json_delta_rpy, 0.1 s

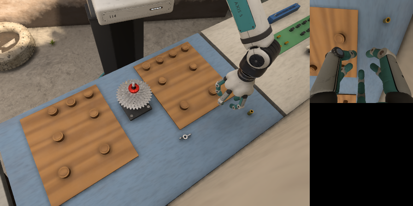R 595 292 116, 0 -1 -100, 80 -60 0, 50, tips 0 -33 147, 31 -10 147, 19 27 147, -19 26 146, -31 -10 147. Base. Camera 850 -138 770, -43 20 -88, 33 94 5

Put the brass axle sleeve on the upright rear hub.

{"arm": {"position": {"x": 8.8, "y": 21.9, "z": -6.4}, "rotation": {"roll": 0.1, "pitch": -0.1, "yaw": 6.2}, "grip": 0.32}}
